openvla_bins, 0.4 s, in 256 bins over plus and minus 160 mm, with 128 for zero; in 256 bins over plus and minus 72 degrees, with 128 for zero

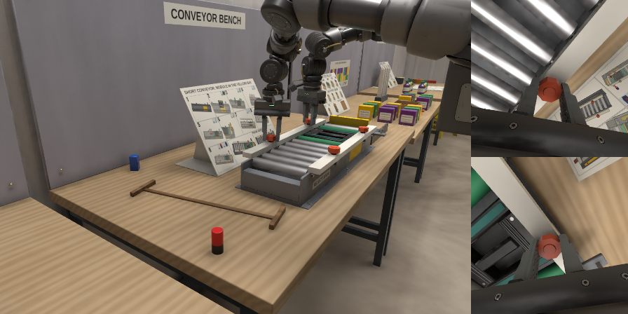R 291 -144 1277, 0 95 33, -52 -28 81, 30. L 116 -64 1047, -1 95 33, -98 -7 18, 30. Base. Camera 1214, 1 -95 -33

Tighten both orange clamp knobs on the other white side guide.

128 128 128 128 207 155 3 128 128 128 128 213 157 3 128 128 128
